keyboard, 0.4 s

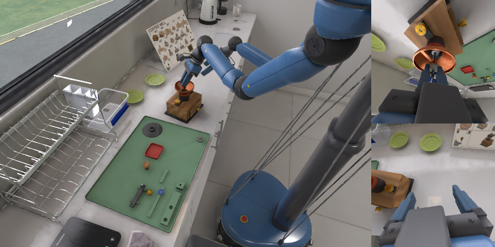R 120 735 1171, -64 75 13, 20 0 98, 94. L -5 699 977, -43 89 -11, 25 0 -97, 18. Base. Camera 1737, 1 71 70, 100 -1 0

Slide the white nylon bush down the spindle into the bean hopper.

L> f3 x18
